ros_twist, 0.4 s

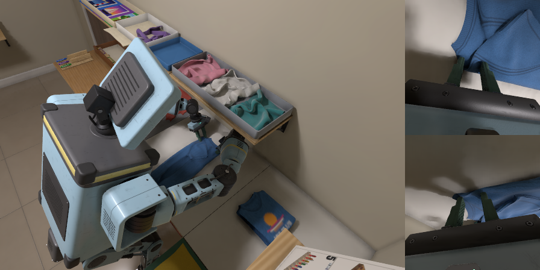R 623 -45 779, -3 42 -91, -100 -7 0, 32. L 606 90 779, 4 -42 -91, -100 -8 -1, 32. Base. Camera 1 -578 1831, 44 49 -75, 77 -64 3

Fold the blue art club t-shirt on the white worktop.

right_twist: {linear: {x: -0.003, y: 0.001, z: -0.001}, angular: {x: 0.00, y: 0.00, z: 0.00}}
right_gripper: {position: 0.027}
left_twist: {linear: {x: -0.004, y: -0.002, z: -0.001}, angular: {x: -0.01, y: 0.00, z: 0.00}}
left_gripper: {position: 0.027}
cmd_vel: {linear: {x: 0.000, y: 0.000}, angular: {z: 0.000}}
